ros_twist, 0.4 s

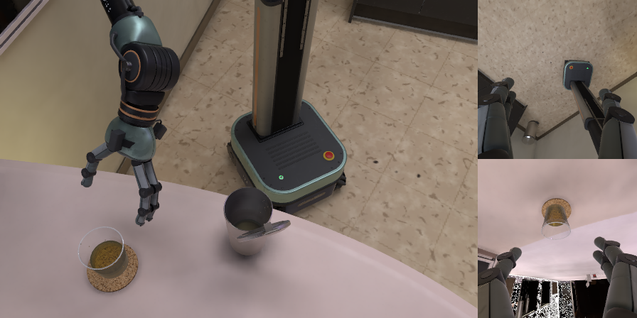R 485 -713 177, 32 -54 -78, 86 52 0, 113, tips 0 -66 145, 12 64 147, -12 65 146. L 314 325 299, 0 0 -100, 0 -100 0, 126, tips 0 75 145, 12 -74 147, -12 -74 147. Camera 899 -676 840, -49 24 -84, 45 89 -1

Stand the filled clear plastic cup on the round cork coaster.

finished: true
